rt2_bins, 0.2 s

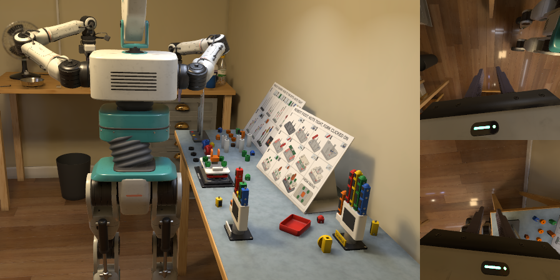R 549 -190 999, 0 0 -100, -18 -98 0, 36. L 429 221 1118, 0 0 -100, -98 -22 0, 36. Base. Camera -1721 -51 1553, 94 -14 -32, -13 -99 5

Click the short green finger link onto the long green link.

0 128 127 128 128 128 127 183 128 128 128 128 128 128 183 128 128 114
